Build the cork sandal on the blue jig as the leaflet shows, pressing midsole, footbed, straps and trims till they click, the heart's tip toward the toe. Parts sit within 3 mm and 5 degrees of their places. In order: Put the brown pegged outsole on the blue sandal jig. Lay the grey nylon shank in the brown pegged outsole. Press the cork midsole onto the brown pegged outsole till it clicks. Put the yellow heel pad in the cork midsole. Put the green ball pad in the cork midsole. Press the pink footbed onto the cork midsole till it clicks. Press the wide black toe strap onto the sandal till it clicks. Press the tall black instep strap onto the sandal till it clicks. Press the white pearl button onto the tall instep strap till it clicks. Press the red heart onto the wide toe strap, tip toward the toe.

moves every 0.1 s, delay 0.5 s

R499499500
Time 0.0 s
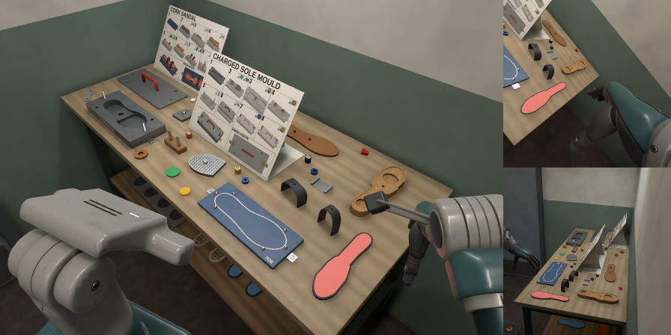C543 R569627333500600500542500591096t515488623i521606624m504606625r487607622l472604602e555603232

hold
R502499500501500500500
R508499499503501501500
R515499498505502502500e509519498
R522500498506503503500e512525499
R527502499507503504500e515529502
R531504501507504505500e517534504
R534508503508504505500e519538508
R537513506508503506500e520542512
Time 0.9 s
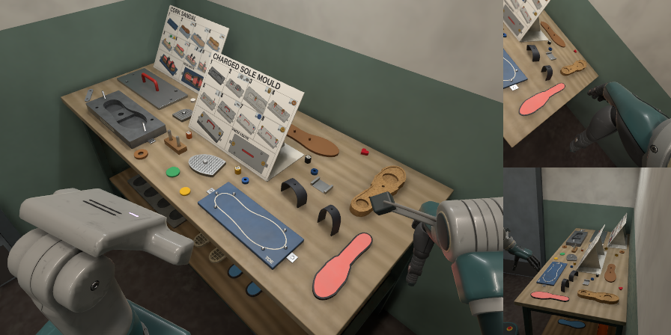C543 R570626333499600502542499591096t515488623i521606624m504606625r487607622l472604602e555604232

R538517511507502506500e521544518
R536522518506502507500e522543526
R532526527505501507500
R526528536504499506500e520539541
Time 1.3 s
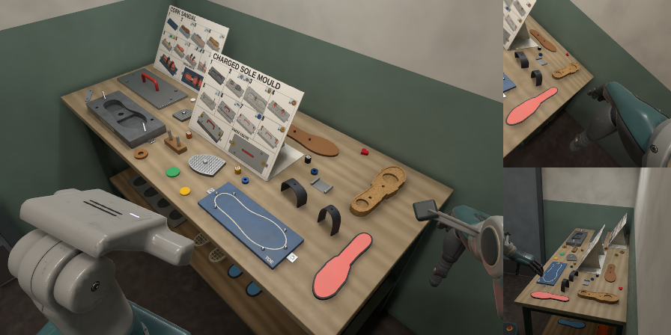C543 R583627334492599513547492588096t515488623i521606624m504606625r487607622l472604602e561615233

R520529544502497505500e518533548
R512526551500496503500e514526553
R504522557498495502500e511519559
R496518561497494500500e507511560
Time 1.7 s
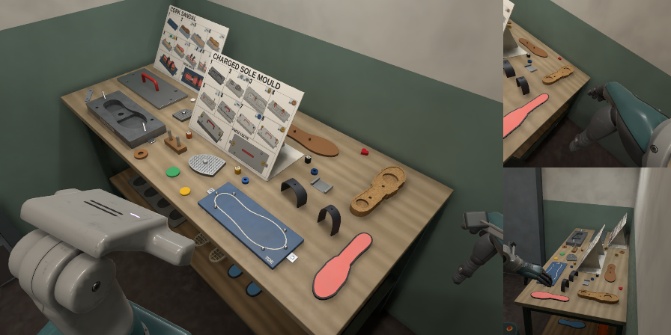C543 R598635340483596523551489585096t515488623i521606624m504606625r487607622l472604602e569633240

R490513563496493498500e503503561
R484507561495493496500e499497560
R480501559495493494500e495493558
R477496554495493493500e492489555
